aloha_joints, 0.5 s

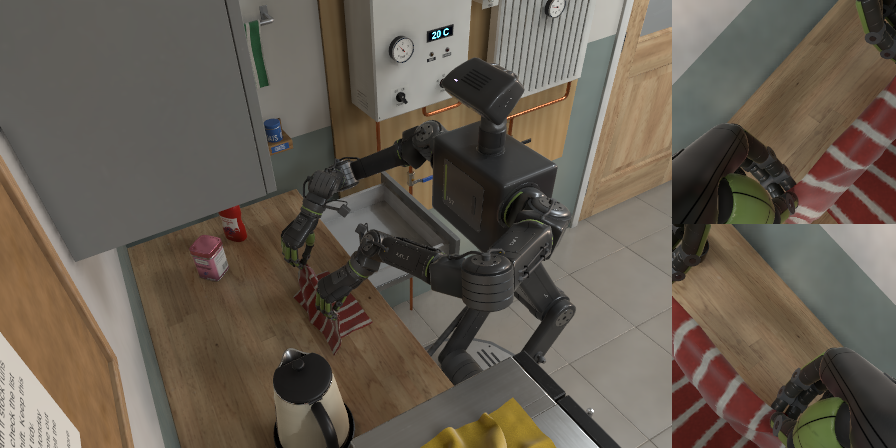R joints 52 39 -41 116 46 -88 34, 507 -151 1031, 5 2 -100, 95 31 6, 0, tips 17 46 121, 20 59 125, 4 56 124, -13 54 122, -28 55 109. L joints 107 30 -111 112 57 -59 80, 504 43 1032, 7 -2 -100, -96 27 -7, 0, tips 15 -44 122, 19 -57 125, 3 -56 125, -13 -51 122, -27 -53 109. Torso joints 466. Base. Camera 798 879 2002, -28 -73 -62, -90 43 -9
[1.875, 0.520, -1.941, 1.956, 1.000, -1.036, 1.397, 0.00, 0.015, -0.044, 0.122, 0.019, -0.057, 0.125, 0.003, -0.056, 0.125, -0.013, -0.051, 0.122, -0.027, -0.053, 0.109, 0.906, 0.683, -0.722, 2.019, 0.797, -1.533, 0.599, 0.00, 0.017, 0.046, 0.121, 0.020, 0.059, 0.125, 0.004, 0.056, 0.124, -0.013, 0.054, 0.122, -0.028, 0.055, 0.109, 0.466, 0.000, 0.000, 0.000]

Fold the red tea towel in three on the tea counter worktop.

[1.871, 0.492, -1.932, 1.941, 1.004, -1.046, 1.406, 0.00, 0.019, -0.067, 0.110, 0.020, -0.041, 0.119, 0.004, -0.048, 0.121, -0.013, -0.051, 0.122, -0.027, -0.053, 0.109, 0.900, 0.701, -0.710, 2.008, 0.812, -1.517, 0.578, 0.00, 0.019, 0.066, 0.111, 0.020, 0.043, 0.118, 0.004, 0.050, 0.121, -0.013, 0.054, 0.122, -0.028, 0.055, 0.109, 0.466, 0.000, 0.000, 0.000]
